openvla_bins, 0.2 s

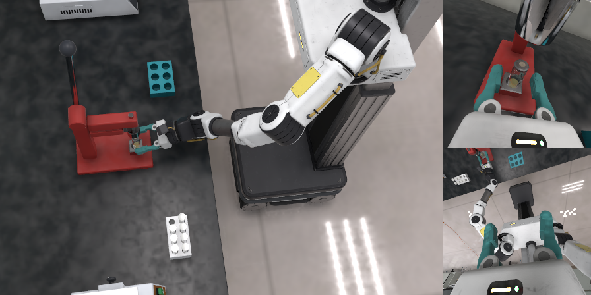R -21 -465 1185, -7 38 92, -14 -92 37, 72. L -239 -19 1663, -96 24 16, -17 -92 36, 46. Camera 1612, 7 -38 -92

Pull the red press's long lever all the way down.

128 128 128 128 128 128 255 154 122 125 127 127 128 165
